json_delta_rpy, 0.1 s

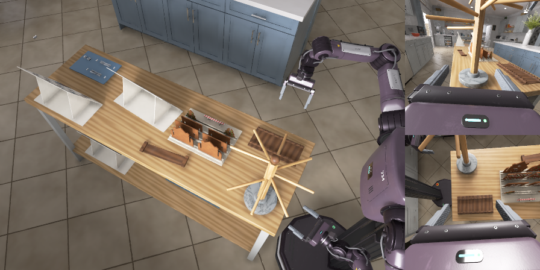R 445 -357 1262, 10 45 -88, 98 -22 0, 110. L 317 97 1015, 89 -46 0, -46 -89 -1, 110. Base. Camera 599 615 2375, 16 -52 -84, -96 -26 -2

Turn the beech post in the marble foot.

{"done": true}
